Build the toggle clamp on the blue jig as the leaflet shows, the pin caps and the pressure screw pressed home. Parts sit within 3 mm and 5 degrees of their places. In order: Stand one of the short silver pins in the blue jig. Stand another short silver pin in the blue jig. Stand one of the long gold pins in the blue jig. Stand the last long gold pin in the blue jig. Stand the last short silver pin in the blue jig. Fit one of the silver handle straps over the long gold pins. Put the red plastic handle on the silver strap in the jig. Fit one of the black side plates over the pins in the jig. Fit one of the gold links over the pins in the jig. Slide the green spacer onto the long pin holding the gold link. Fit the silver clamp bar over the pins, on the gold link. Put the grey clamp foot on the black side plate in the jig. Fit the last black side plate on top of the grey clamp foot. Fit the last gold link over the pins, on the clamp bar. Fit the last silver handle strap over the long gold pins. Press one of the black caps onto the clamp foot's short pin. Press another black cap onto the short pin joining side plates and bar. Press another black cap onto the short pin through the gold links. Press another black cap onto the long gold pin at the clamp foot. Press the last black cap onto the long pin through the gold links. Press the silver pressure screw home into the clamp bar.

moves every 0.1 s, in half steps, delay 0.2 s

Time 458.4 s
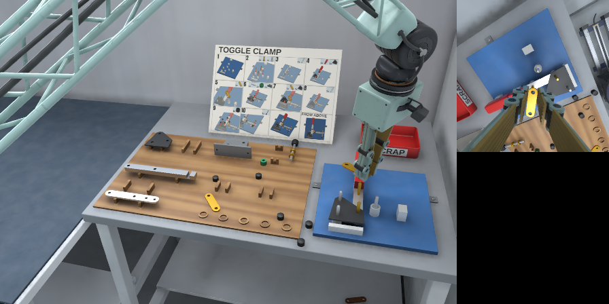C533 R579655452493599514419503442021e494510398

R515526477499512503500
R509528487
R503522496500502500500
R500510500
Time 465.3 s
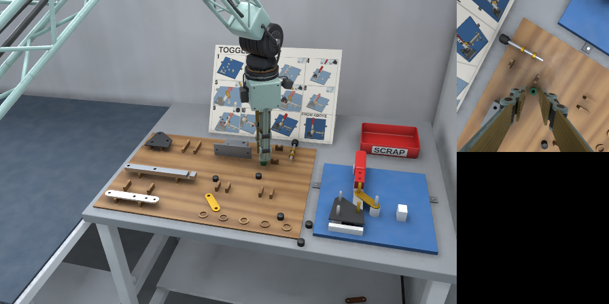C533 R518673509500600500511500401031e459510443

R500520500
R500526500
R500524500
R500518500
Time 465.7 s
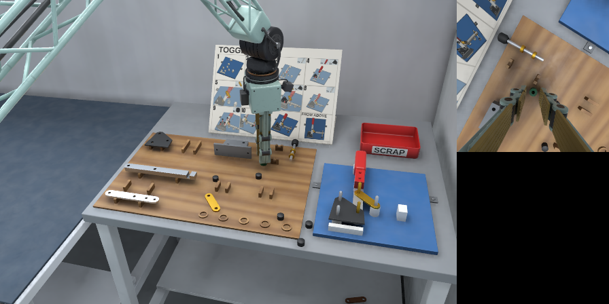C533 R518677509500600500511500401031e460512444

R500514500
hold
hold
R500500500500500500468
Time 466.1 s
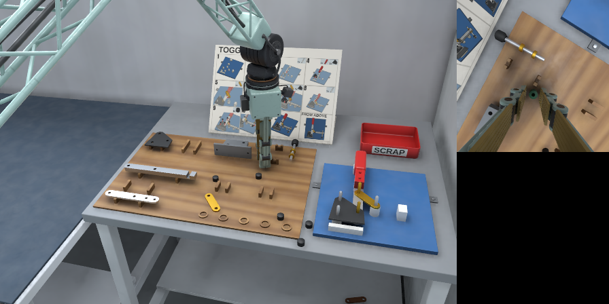C533 R518680509500600500511500401031e461514445

hold
hold
hold
hold
hold
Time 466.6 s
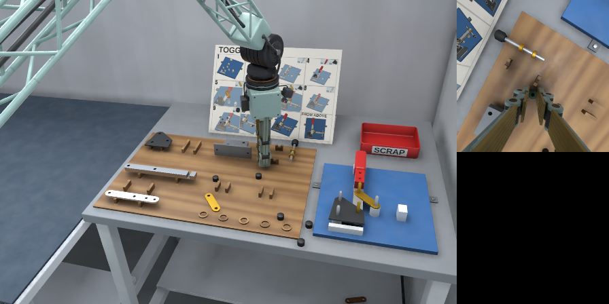C533 R518680509500600500511500401017e461514445

R500498500
R500486500
R501472497
R504464496
R513464489500498500500
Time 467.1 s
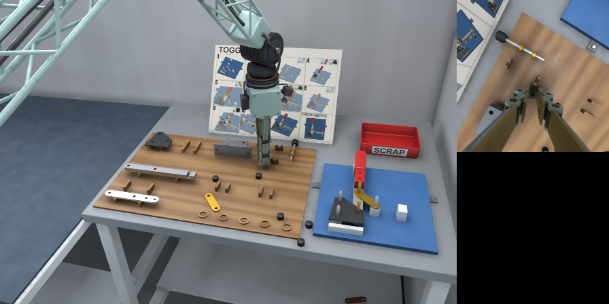C533 R518677508500600500511500401017e460512444

R529466477498490501500
R543470465499482503500
R553478458499474503500
R554480455500468500500
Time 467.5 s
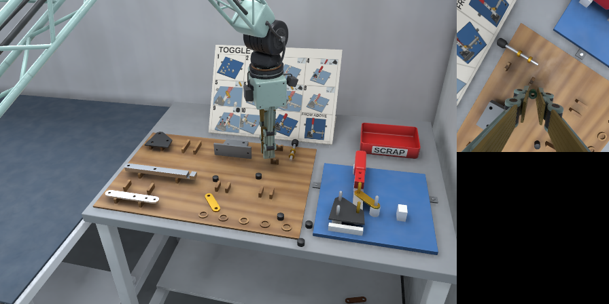C533 R523669504500600500519500402017e462507438

R555484454499466498500
R555488453499466498500
R555490454499464498500
R555488454499464498500
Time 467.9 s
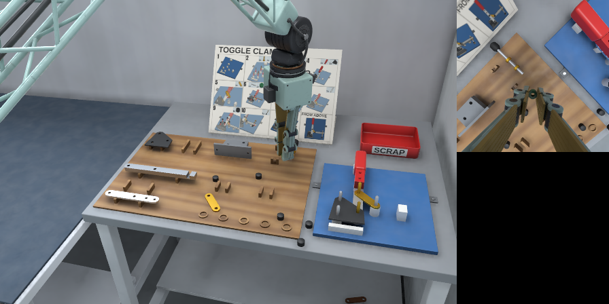C533 R535666493499600501543501410017e468506431

R555488454499466498500
R555488454499466498500
R554488455499464498500
R555490454499466498500
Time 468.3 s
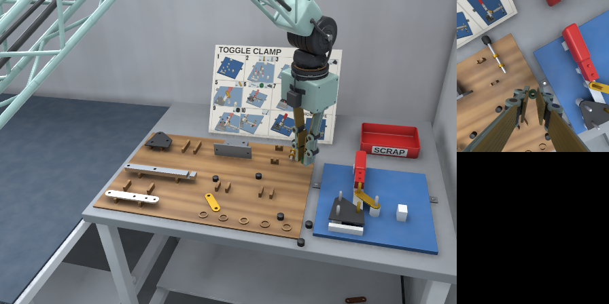C533 R547663483500600501566501425017e475507424

R555490454499466498500
R555490454497464499500
R554490455499466498500
R555492454499468498500
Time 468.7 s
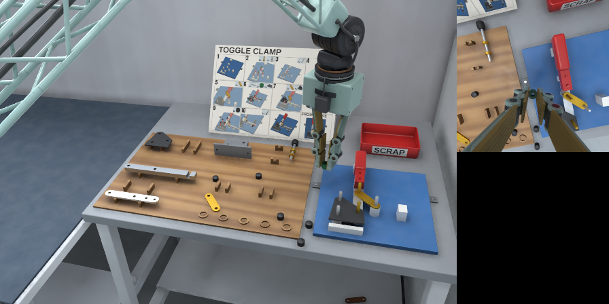C533 R560661473499600500585501447017e481508417

R552496456499470498500
R547498461499474498500
R538504468499482498500
R530506474499490498500
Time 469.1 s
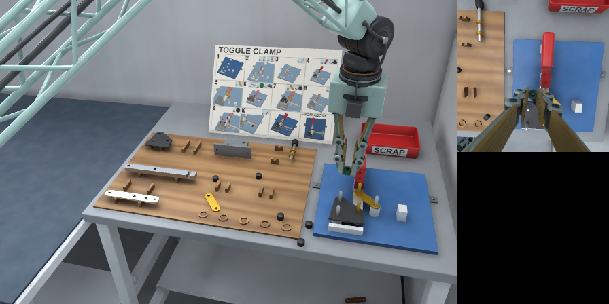C533 R571659463499600500595501468017e487511411

R519508484
R510508493
R504506498
hold
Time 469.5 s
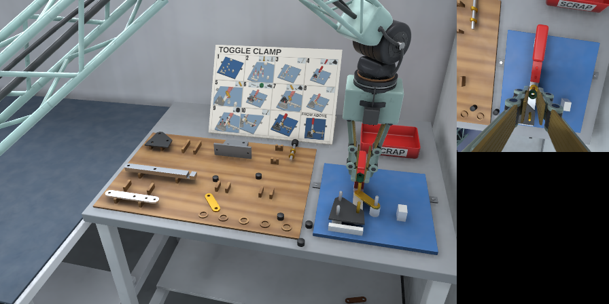C533 R576661459500600500596500472017e490513409

hold
hold
R500502500
R501504502
R501506502
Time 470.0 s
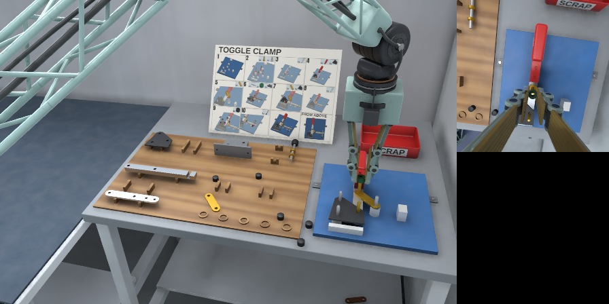C533 R576661459500600500596500472017e489513409

R500508500
R500510500
R500512500
R500510500
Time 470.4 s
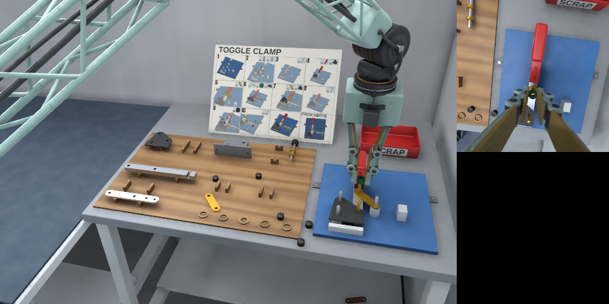C533 R576663459500600500596500472017e490514410

R500510500
R500510500
R500510500
R500508500
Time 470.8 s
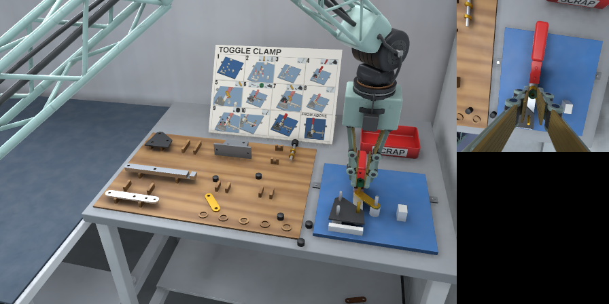C533 R576665459500600500596500472017e491515410

R500510500
R500512500
R500510500
R500510500
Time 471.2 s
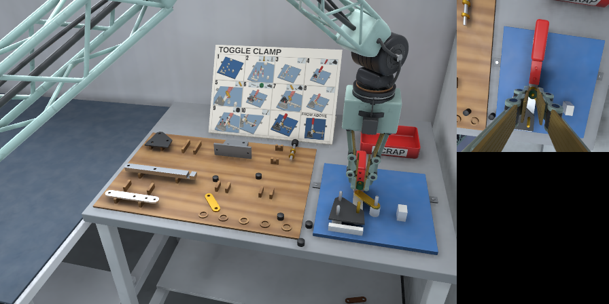C533 R576668459500600500596500472017e491517410

R500510500
R500512500
R500510500
R500508500
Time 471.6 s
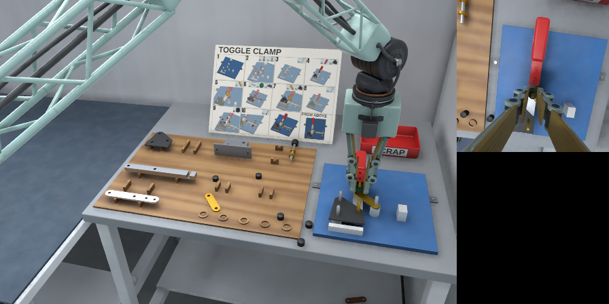C533 R576670459500600500596500472017e492518411

hold
hold
R500500500500500500511
hold
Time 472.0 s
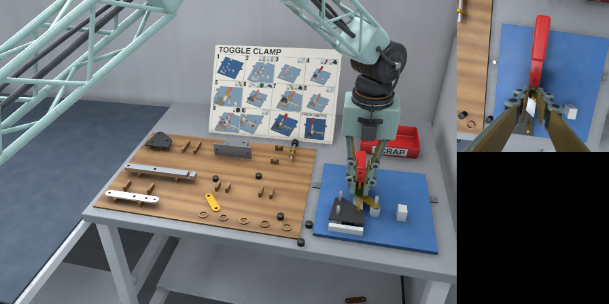C533 R576671459500600500596500472017e492518411

hold
hold
R500498500
R500486500
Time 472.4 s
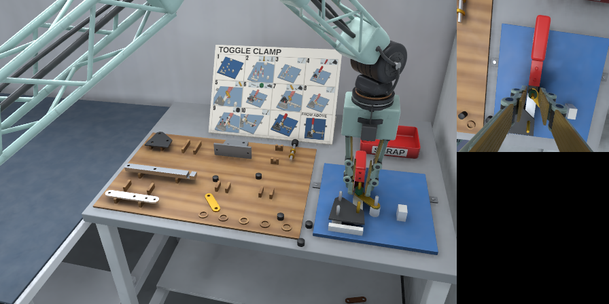C533 R576671459500600500596500472028e492518411

R500470500
R498458501
R496456500500500500505
R480462505
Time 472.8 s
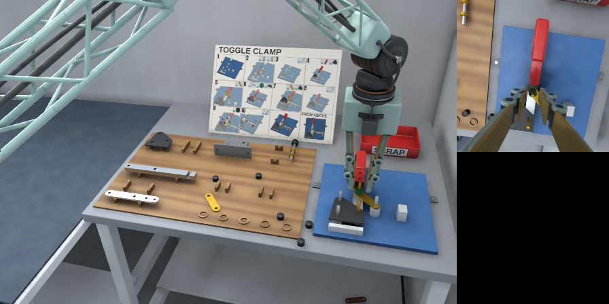C533 R576665459500600500596500472029e490515410

R461472511501502502500
R436484519498510501500
R415490522498520501500
R404498528498528501500
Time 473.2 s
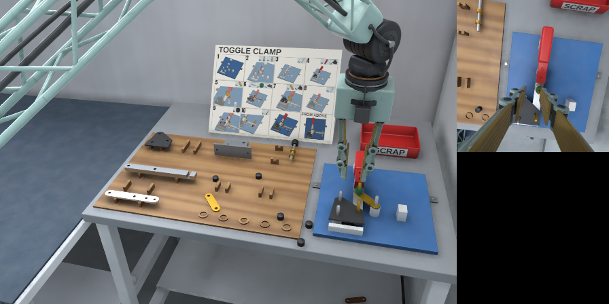C533 R567659461500600500595500469034e484507411

R402502527499534503500
R402504527499536503500
R402506527499536503500
R400506528500536504500
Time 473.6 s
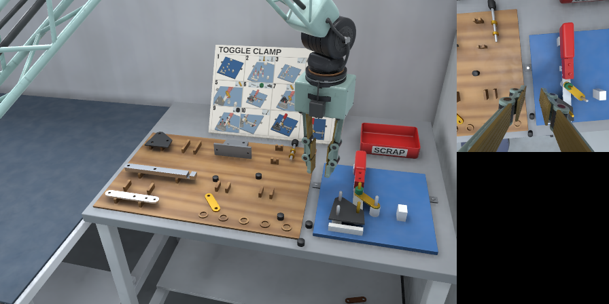C533 R546659468502600500584499446034e473497415

R402506527500536504500
R403504526500536504500
R402506527500536504500
R402508527499536503500
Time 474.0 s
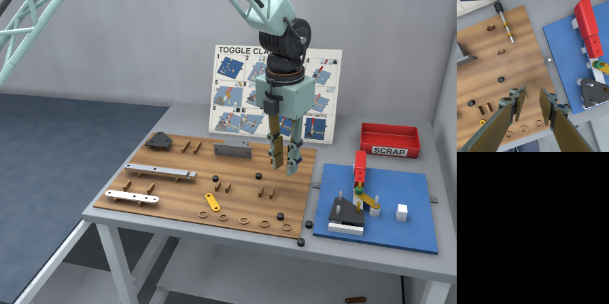C533 R524661474501600500566499425034e461490420

R402506527501536502500
R402506529502536504500
R402506527500536504500
R402506527500536504500
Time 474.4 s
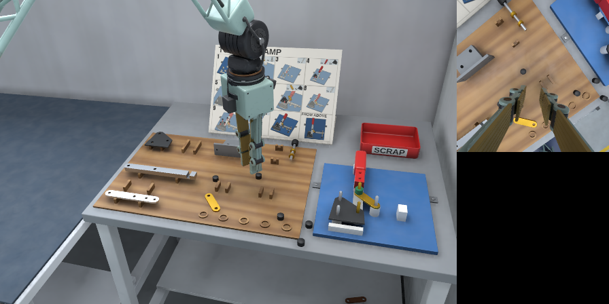C533 R502662480502600500542500409034e450486426

R402506527500536504500
R403506526500536504500
R402506529502536504500
R402506529502536504500
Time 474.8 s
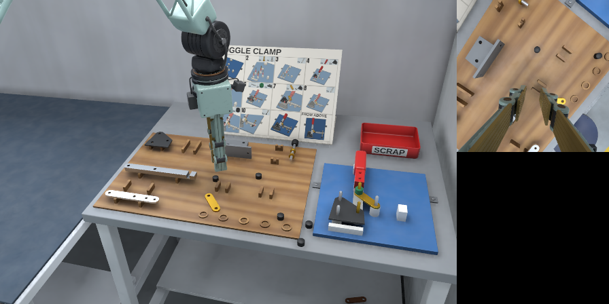C533 R480664486501600500514500401034e438483432

R402506527500536504500
R406508527499534503500
R411510524499530503500
R421510521502524504500
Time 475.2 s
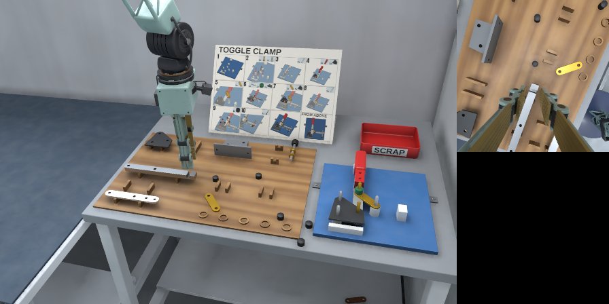C533 R459665493502600500486500401034e426481438

R436512519502516504500
R449514514502508504500
R461516511
R476514505
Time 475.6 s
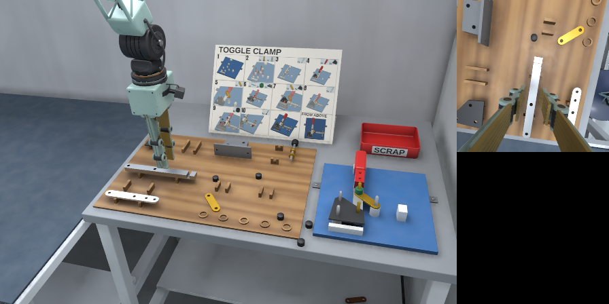C533 R444668497502600500473500404034e417481443

R488510504
R498508501501502502500
hold
hold
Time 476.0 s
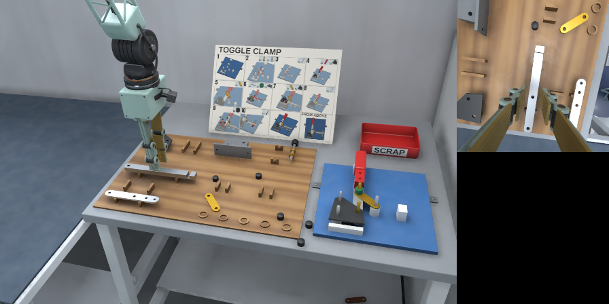C533 R440670498501600500472500404034e416483445

hold
R500508500501498502500
R500516500
R500520500
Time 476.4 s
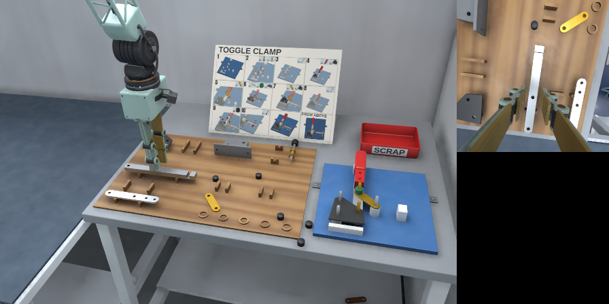C533 R440671498500600501473501404034e417483445

R500520500
R500516500
R500512500
hold
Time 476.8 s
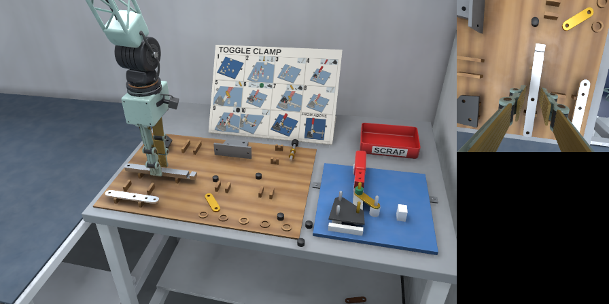C533 R440675498500600500473500404034e418486448

hold
R500500500
R500500500500500500466
hold
hold
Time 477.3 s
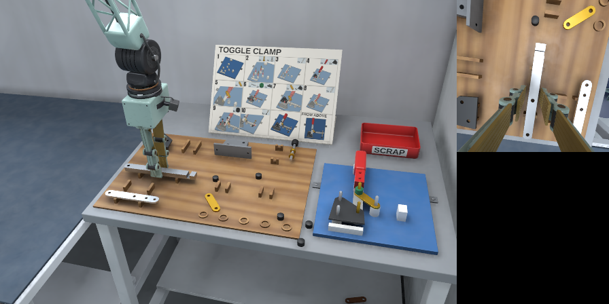C533 R440676498500600501473500404034e418486448

hold
hold
hold
R502494499
